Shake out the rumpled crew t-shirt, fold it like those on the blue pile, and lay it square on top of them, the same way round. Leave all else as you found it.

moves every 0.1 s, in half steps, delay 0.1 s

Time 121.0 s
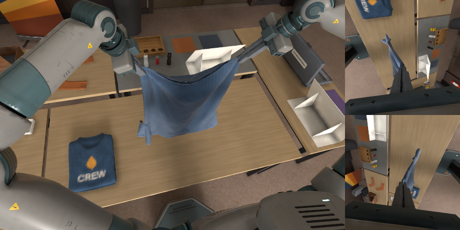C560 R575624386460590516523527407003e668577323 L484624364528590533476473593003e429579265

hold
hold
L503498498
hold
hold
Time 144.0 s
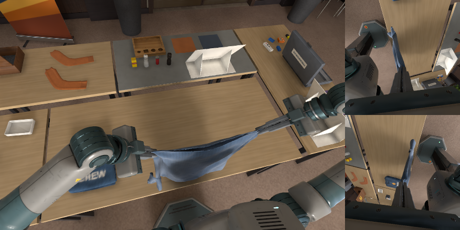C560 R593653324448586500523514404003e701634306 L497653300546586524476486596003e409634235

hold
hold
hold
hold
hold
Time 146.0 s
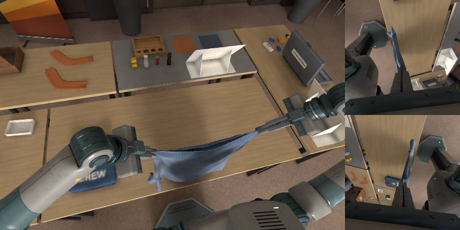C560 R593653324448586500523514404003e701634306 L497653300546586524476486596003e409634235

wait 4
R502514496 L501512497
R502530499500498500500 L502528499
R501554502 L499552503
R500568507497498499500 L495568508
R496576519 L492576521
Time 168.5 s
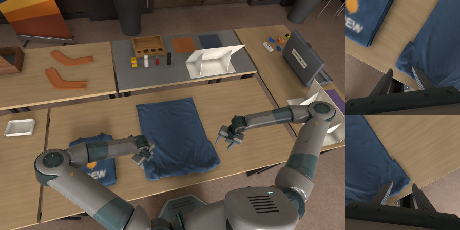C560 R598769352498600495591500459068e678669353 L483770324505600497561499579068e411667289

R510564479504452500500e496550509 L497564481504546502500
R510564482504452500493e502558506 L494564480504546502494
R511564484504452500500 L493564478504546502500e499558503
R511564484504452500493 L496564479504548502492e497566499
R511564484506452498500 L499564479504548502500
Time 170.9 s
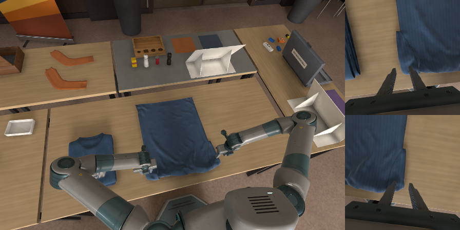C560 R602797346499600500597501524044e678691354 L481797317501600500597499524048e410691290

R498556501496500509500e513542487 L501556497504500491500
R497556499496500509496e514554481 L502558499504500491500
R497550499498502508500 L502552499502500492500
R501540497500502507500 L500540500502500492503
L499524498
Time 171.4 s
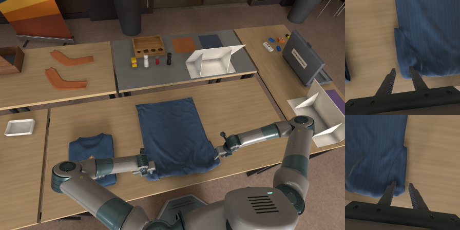C560 R602808346494600498597506524045e680699352 L481808317507600502597493524048e410697288

R501512497 L499512498502500499495
hold
hold
hold
hold
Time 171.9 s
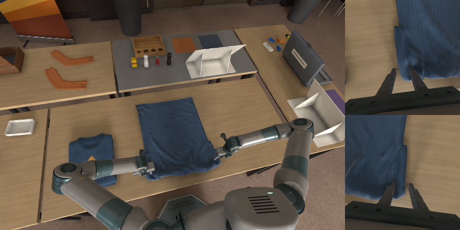C560 R602811346492600498597508523045e681702351 L481811317508600502597492524046e409699287

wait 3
R500500500 L501502497
R500502500
R499504498 L502504499
R501504497 L502504499
R501504497 L502504499
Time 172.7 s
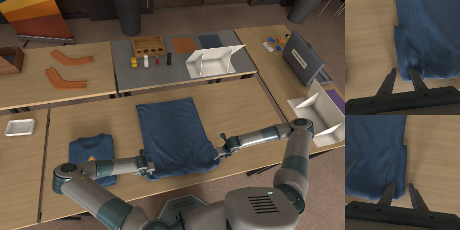C560 R602811346492600498597508523045e681702351 L481812317508600502597492524046e410700287

R499504498 L502504499
R499504498 L499504498
R499504498 L499504498
R499504498 L499504498
R501504497 L502504499
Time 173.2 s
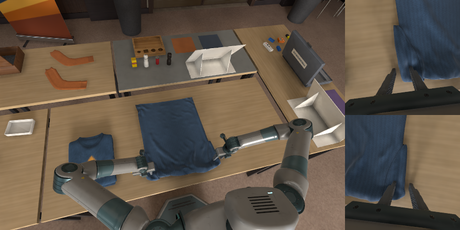C560 R602813346492600498597508523045e681703351 L481813317508600502597492524046e410701287

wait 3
L499500498
hold
R499502498 L499502498
hold
hold
R499502498498500501495 L501502497500500500494
hold
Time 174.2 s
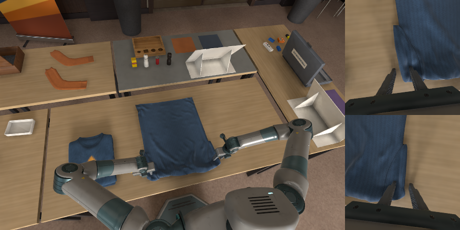C560 R602813346492600498597508523045e681703351 L481813317508600502597491524046e410701287

hold
R502504499 L499504498
R502502499500500500494 L499502498500500500494
hold
R502502499500500500494 L499502498500500500494
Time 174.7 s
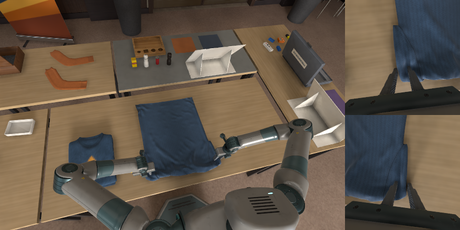C560 R602813346492600498597509523035e681703351 L481813317508600502597491524034e410701287

hold
R502504499502500499492 L499504498500500500492
hold
R502504499501500497494 L499504498498500501495
R502502499
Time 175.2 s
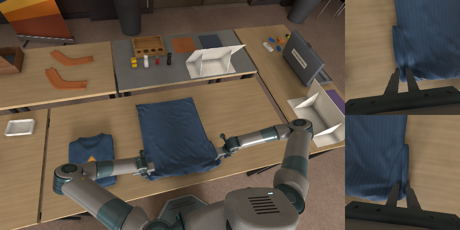C560 R602813346491600498597509523021e681703351 L482813317509600503597490523021e410701287

R503504498499500498494 L498504497498500501493
hold
R503504498500500500496 L498504497499500503496
L498502497
R502502499
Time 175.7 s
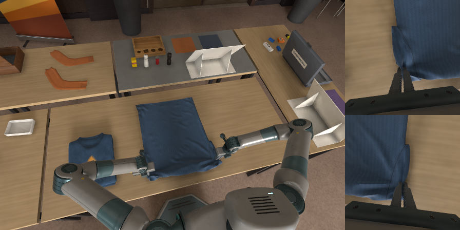C560 R602813346491600498597509524007e681703351 L482813317509600502597490523007e410701287

hold
hold
R502504499 L498504497
hold
R502502499
hold
hold
R502504499
hold
hold
R502502499
hold
hold
hold
R502504499
hold
hold
R502502499
hold
hold
R502504499
hold
hold
R502502499
hold
hold
R502504499
hold
hold
R502502499
hold
hold
R502504499
hold
hold
R502502499
hold
hold
R502504499
hold
hold
R502502499
hold
hold
R502504499
hold
hold
R502502499
hold
hold
R502504499
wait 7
R500492500501500497500 L497490499
R499478503501500494500 L498476501498500504500
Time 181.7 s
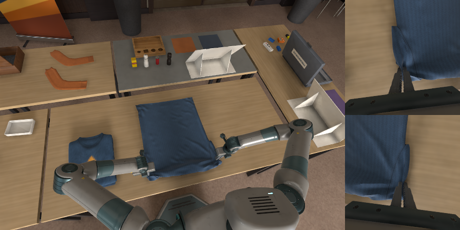C560 R602813346491600498597509524006e681703350 L482813317509600502597491523006e410701287

R495458508502500492500 L500458504499498506500
R492442510502500492495 L502442506497498507500
R493432514502500492500 L502432511497498507500
R493428519503500493500 L499428517497500507500
R492428521503500493500 L498428523499500506500
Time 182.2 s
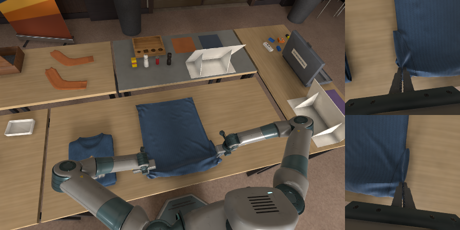C560 R601804348496600499597504524004e680699352 L481804319505600501597495524005e410696289

R492428524e488450515 L496428527499500506500e508446516
R493428523501500494500 L497426528499500506500
R493426523501500494500 L497426528499500506500
R493428526500500493500 L498428530499500506500
R491428530502500492500 L494430532498500508500
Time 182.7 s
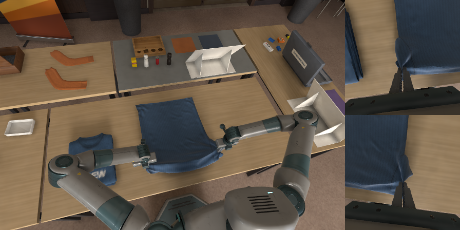C560 R599790353499600500597501524004e678689354 L481790324502600500597498524005e411686291

R488432536502500489500 L495434537496500509500
R485436540502500489500 L493438540498500511500
R486440542501500487500 L489440543496500512500
R486440542503500486500 L489440543497502514500e526452533
R486438542503500486500 L489440543497500514500e529450534
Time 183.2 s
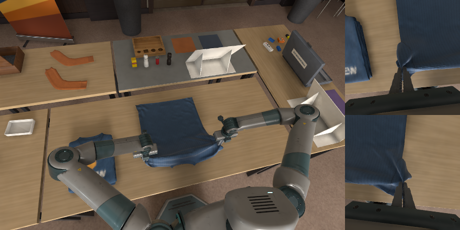C560 R596777361506600501597494524004e673681358 L479777332495600498597505524005e414677296

R488438541504500488500 L491440541497500514500
R489446535502500489500e465458515 L494448535498500511500
R492458529504500491500 L495458529498500508500
R495474518 L497472518
hold
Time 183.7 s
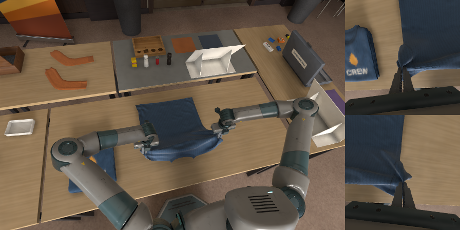C560 R594767368514599503596486524004e666673361 L478767340487599496596513524005e419669301

hold
hold
hold
hold
hold
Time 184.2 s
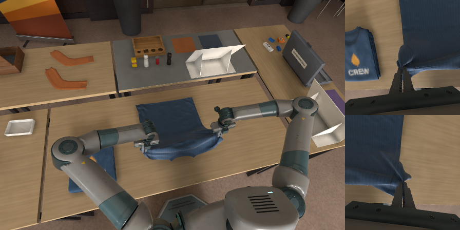C560 R594766369514599504596485523004e665671361 L477766341487599496596514524005e419668302

hold
hold
hold
hold
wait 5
R502508492499500498500 L501508490499500503500
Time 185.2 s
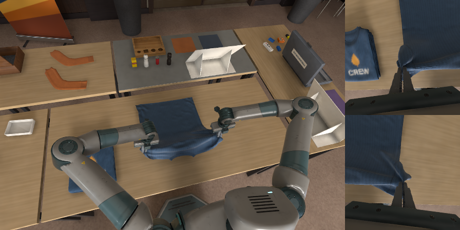C560 R594766369514599504596485523004e665671361 L477766341487599496596514524005e419668302

R505518485500500496500 L504518483498500504500
R507534474498500494500 L506532472496500505500
R508544464497500492500 L510542463494502506500
R511550457496500490500 L510550456494502509500
R510554456496500490500 L511556455494502509500
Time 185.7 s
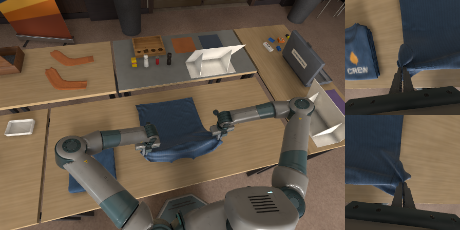C560 R595771365518598502596482524004e663674362 L478771337484599494596517523005e420670304

R504556462496500490500 L515560464493500507500
R493560471496498490500 L518560477493500507500e529536538
R481560486496498493500 L522560493493500504500
R470560498e447536522 L525560510
R464558506497500499500 L527558521496500500495
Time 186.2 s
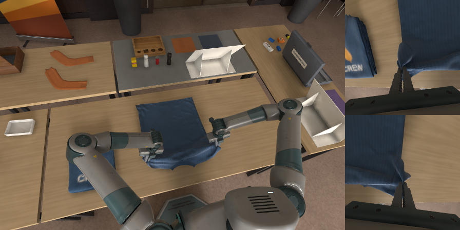C560 R594783360524597500594477525004e657682365 L482783332479597489595522522005e425677310

R460558509497500499500 L529558524
R462558508497500499500 L529556527497500499500
R465562508 L528558525
R467562507 L525560524499500498500
R469562508 L523560521e536540527
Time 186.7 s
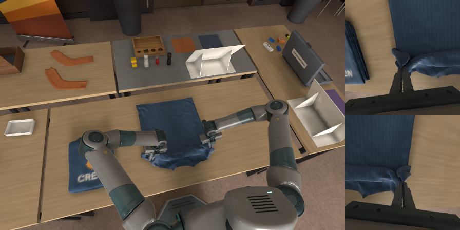C560 R587795362524597497594477525004e647689369 L487795337479597487595523521004e433686317

R475552506 L518554517e530536521
R482542505 L516544514
R489526502 L510528505
hold
L503504501
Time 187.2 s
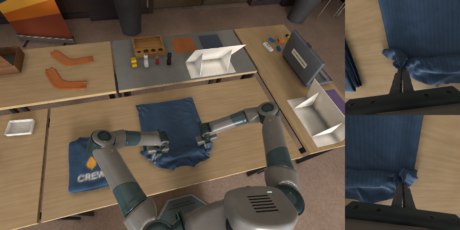C560 R583805363524597498594477525004e640697369 L490805340480597487595522521004e438693321

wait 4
L501498497
hold
L500498496
R507500493 L496500490501500502500
R517502486 L491500482
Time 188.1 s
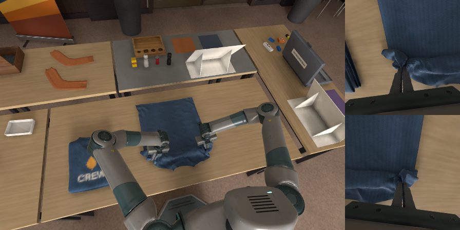C560 R582805363524597498594477525004e640697369 L491805340480597487595522521004e438694321

R529504479503500498500 L485504469502500503500
R539506472 L479506456502500503500
R546508468504500495500 L477508448503500505500
R548508467504500495500 L474510445503500505500
R546508464505500497500 L477508446503500505500
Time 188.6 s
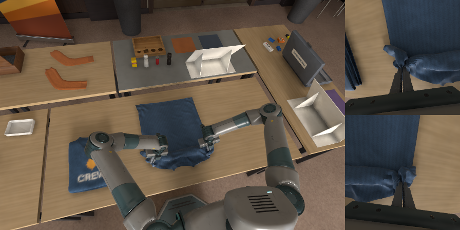C560 R588806360525597499594476525004e644698368 L488806334478597488595524522004e435694319

R542506461506500498500 L482508445
R538506455506500498500 L488506444502500503500e475522476
R535504451506500498500 L491506442504500502500e472538468
R533504451504500500500 L494506442507500503500
R529504453506500501500e519508493 L492506443
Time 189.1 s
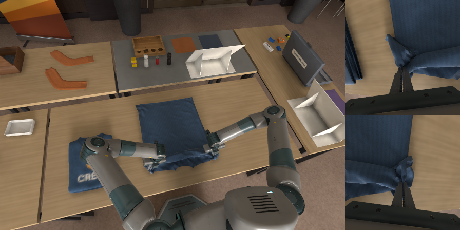C560 R596808352526596503594474524004e650700367 L484808324476597490594525522004e430697314

R525504458 L495504451506500501500
R521504465 L496504460504500502500
R514502477503502501500 L497502473
hold
hold
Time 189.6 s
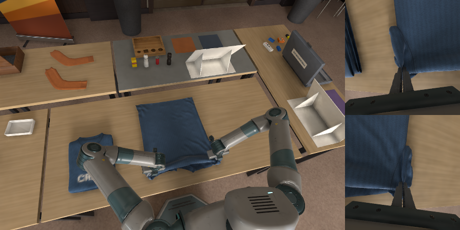C560 R601809344525597506594474523004e653701365 L483809315475597494594526523004e427702310

hold
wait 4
R496496505 L501494509502500499500
R493492514501498502500 L503490519501500497500
R484484527499498503500 L502484537502500496500
R477480538499500506500 L502480548501500494500
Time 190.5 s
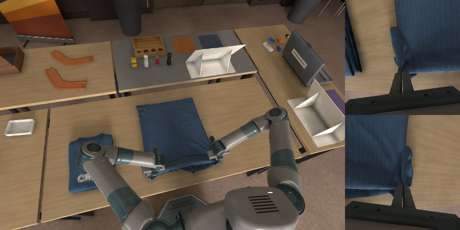C560 R601808345525597506594474523004e654701365 L483809315475597494594525523004e427701310

R474478548499500506500 L503476557503500493500
R470480550500500507500 L507476560503500493500
R466486550 L510484560503500493500
R461494551 L514492562
R457500549 L516500563
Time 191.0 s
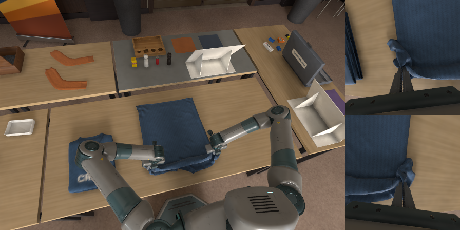C560 R595805354521598505595478523004e653697366 L484805326479598495595521523004e427697311

R456504547 L516504563
R461504539 L514504552
R468504532500500500516 L512502542500500500516
L509498525
R491500508
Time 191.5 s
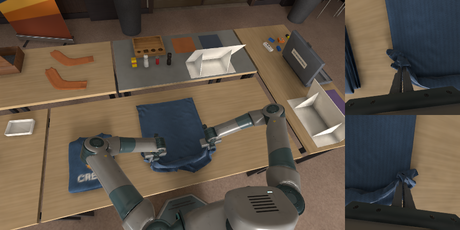C560 R587806363521598505595478523004e647697368 L487806338480598495595520523010e431697315

R497498502
R499498498501500502516 L500498500501500502516
R499496498 L502496499
R499492498500500500508 L502492499500500500508
R496484498e493484504 L504484500
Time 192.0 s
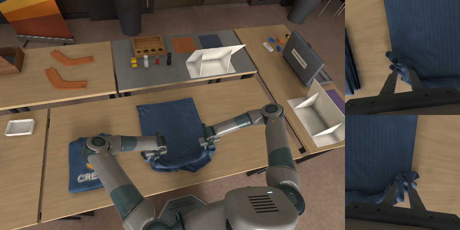C560 R586806364521598505595479523036e646697368 L487805340480598495595521523036e433697316

R494474499 L506474498
R492456495 L509458499
R490444495 L510446501
R492452495 L509454504
L507470500
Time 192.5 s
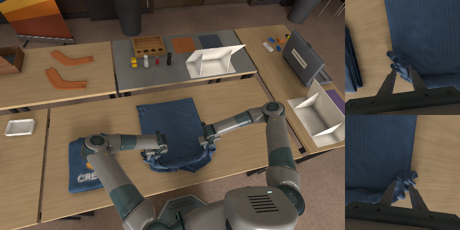C560 R585800364521598505595479523044e645693369 L488800340480598495595520523044e432694316

hold
hold
hold
hold
hold
R500490496501506502500 L500492496502492499500e500494500
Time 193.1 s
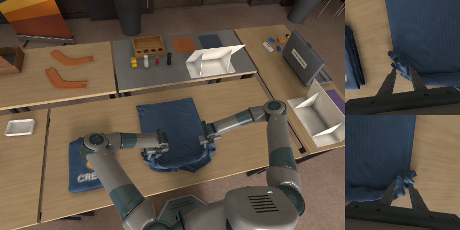C560 R584797363521598505595478523044e645691369 L489796340480598495595520523044e432691317

R499482491502514503504 L502484492503484498504
R499472487502528506500 L503474486505472497500
R498466482503538508500 L507464481506462494500
R497460481504544510500 L506458480507456493500
R497458481504546510500 L507456481507454493503
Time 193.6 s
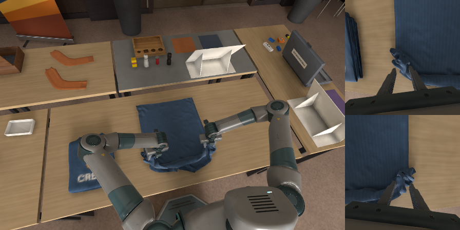C560 R584793362518598503598481509048e648690368 L490792338483598495591517538044e430690315

R497456481502546511500 L507456481507454493500
R497454481502546511500 L510456482506454491500
R498454482502546511500e527482490 L510456482506454491500
R498454482504548510500 L508456483505452492500
R496454483502548511500 L510456482506452494500
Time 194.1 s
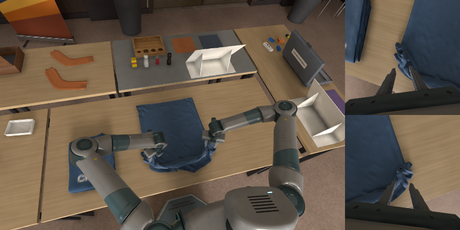C560 R583784358512599501597489477048e654687366 L492784335490599496575510566047e425687310

R495454482501548509504 L508456483506452494505
R495454482502546511500 L510454482507454493500
R495454482504546510500e519492493 L508454483507454493500e479480475
R494454480504546510500e522482490 L508454483507452493500
R495456482501546509500 L506454484506454491500
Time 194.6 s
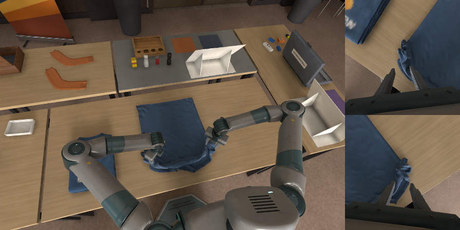C560 R582775355505600500585496447052e660684364 L493775332496600498550504587052e420684305

R498460482501540509500 L505462485505460492500
R499468487502532506503 L504470488504468495503
R501480490500520504500 L502480492
R501490494501510502495 L501488494502490499495
R501496497
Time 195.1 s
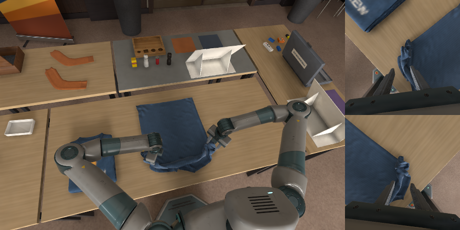C560 R582769353500600500570500429055e664681362 L494769330500600501528499596055e417681301

hold
hold
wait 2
R499512491500502500500 L504512495500498500503
R498526482501502502496 L508528490502498499496
R499548472502504503500 L514550481502496499500
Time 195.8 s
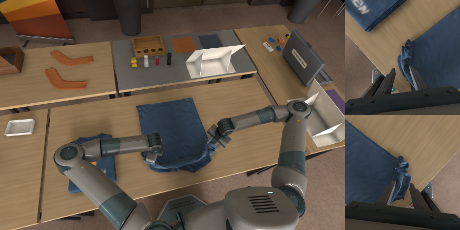C560 R582769353500600500569500428050e664681362 L494769330500600501527499596051e417681300

R501564464502506503497 L518566477504494500500
R502578458504506502500e492560503 L522578472504494500497
R500582455505508504497e489564502 L524584471506494498495e514564510
R500582452505508504500e490566499 L523586469506494498500e513566509
R503582453505508504500e492570495 L522586467506494498497
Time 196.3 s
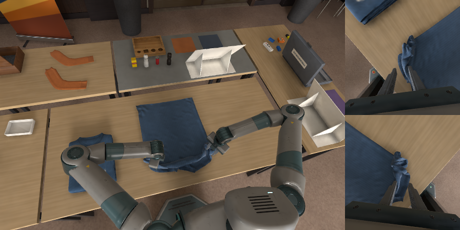C560 R582781346499600502567503426041e663691363 L498782326500600503524497597041e419691302

R503584453503506505500e492574491 L521586470506494498500
R503588456503506505500 L519586474506494498500
R502590466 L515588483
R502590477501504502503 L509588492
R501578487 L503578498502498499500
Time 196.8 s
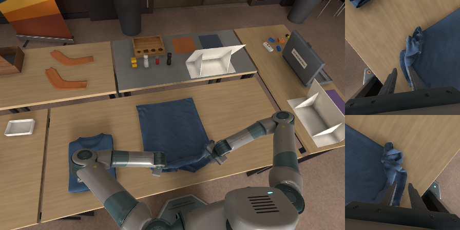C560 R582799338496600505563506423041e661705361 L501799321501600507520493598038e421705303

R503562493502500499494 L499562503
R502540496 L497538502
hold
R499506498501500502500
hold
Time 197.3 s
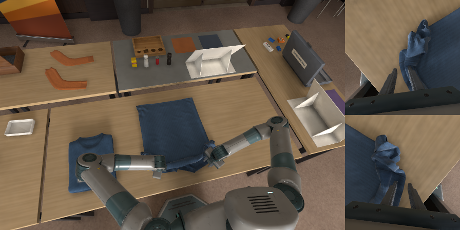C560 R583811337497600505563506422038e660714359 L502811321501600507519493598038e423713302

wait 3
L501500497
hold
hold
L500490493
L498482485
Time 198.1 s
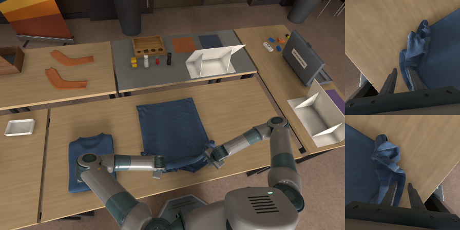C560 R582811337496600505562507422038e660714359 L501811321501600507519493598038e423713301

L495482470e491488494
L490488459
L494494464
L495498477
L498506489
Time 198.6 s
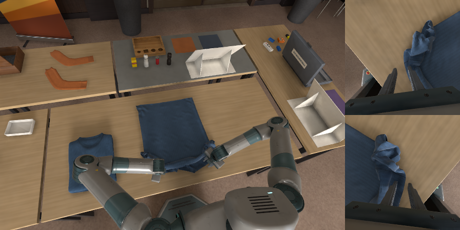C560 R582811337496600505562507422038e661714359 L500809316501600507519492598038e421712299

L500514496
L501520497
L501520497
L501514497
L502506499
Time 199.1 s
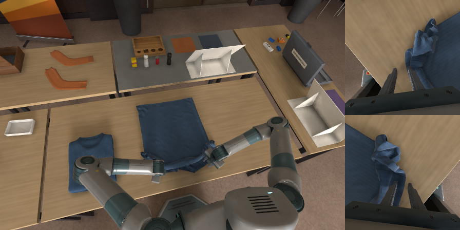C560 R582811337496600505562507422038e661714359 L500812315501600507519493598038e421714299

L503502508
L505498516
L505498523
L506496525
L506496525
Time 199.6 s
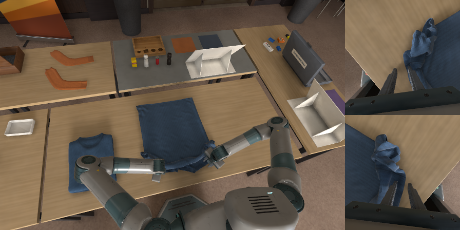C560 R582811337496600505562507422038e661714359 L501812318501600507519493598038e422714300

L508496523
hold
hold
L501498502
L500498500
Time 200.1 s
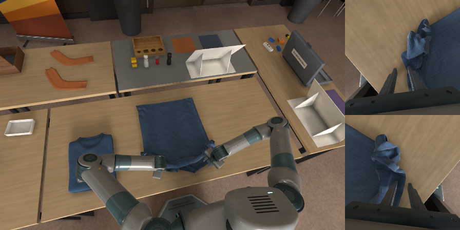C560 R582811337496600505562507422038e660714359 L502812322501600507519493598038e423714302

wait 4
L499502498494500502500
L500502500486500504500
L500504500482500505500
L503502501481500503500
L502502499485500502500
